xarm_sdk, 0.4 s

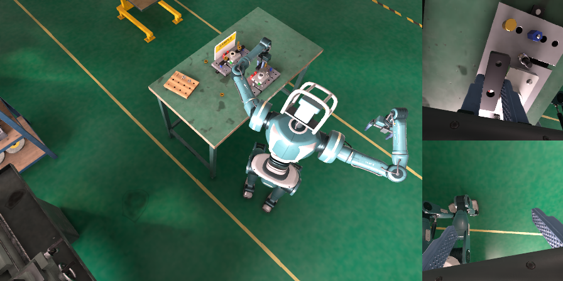R 269 -419 266, 0 0 -100, 0 -100 0, 110. L 550 402 115, 0 0 -100, -20 -98 0, 26. Base. Camera -834 69 1668, 39 21 -90, 47 -88 0
right.set_servo_cartesian([269.4, -419.5, 266.1, -179.9, -0.1, 0.0])
right.set_gripper_position(850)
left.set_servo_cartesian([550.3, 402.1, 115.2, -179.9, -0.1, -11.5])
left.set_gripper_position(199)
base.move(0.0, 0.0, 0.0)

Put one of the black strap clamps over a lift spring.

right.set_servo_cartesian([269.2, -419.3, 266.1, -180.0, 0.0, 0.0])
left.set_servo_cartesian([550.1, 402.5, 115.8, -180.0, -0.2, -11.5])
left.set_gripper_position(0)
base.move(-14.9, 9.1, -6.1)
